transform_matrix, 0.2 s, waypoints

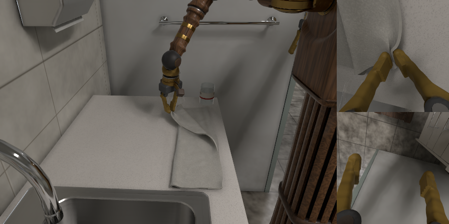R 363 27 257, -1 0 -100, 0 100 0, 100. L 225 575 50, 6 4 -100, -69 72 -2, 5. Camera -712 521 538, 88 6 -47, 6 -100 -1
right matrix: -1.000 -0.001 -0.005 0.363 -0.001 1.000 -0.002 0.027 0.005 -0.002 -1.000 0.257; gripper: 0.100
left matrix: -0.719 -0.693 0.062 0.225 -0.692 0.721 0.037 0.575 -0.071 -0.016 -0.997 0.050; gripper: 0.005

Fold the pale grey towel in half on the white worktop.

left matrix: -0.825 -0.564 0.040 0.242 -0.558 0.824 0.093 0.552 -0.086 0.055 -0.995 0.087; gripper: 0.000
